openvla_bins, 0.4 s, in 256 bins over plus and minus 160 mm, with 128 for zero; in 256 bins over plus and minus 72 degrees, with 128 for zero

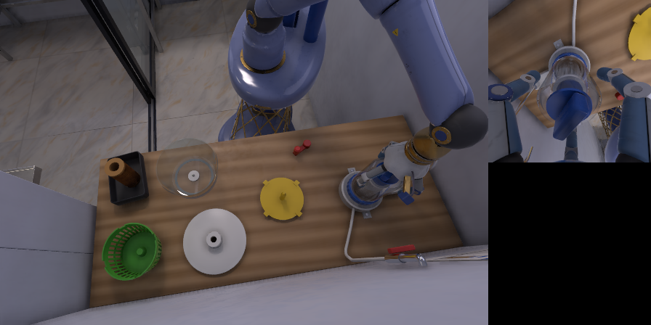R 355 36 641, 3 38 93, -68 -67 29, 100, tips 0 -58 147, 52 24 146, -47 34 147. Base. Camera 772, -3 -38 -93

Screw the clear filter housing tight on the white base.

126 110 86 128 128 128 209 128 123 128 131 132 128 123 128 128 128 128 128
